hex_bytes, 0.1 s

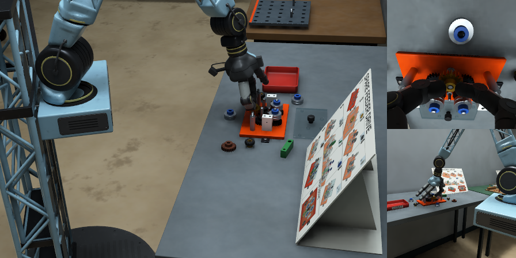R 144 891 1675, 25 97 -5, 20 0 98, 13, tips 0 -20 159, 30 126 156, 0 15 161, -30 126 156. Camera 949, -2 50 86, 100 5 0

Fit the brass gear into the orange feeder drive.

8137FA83C800800800FFC800800800800800800800800800800800800
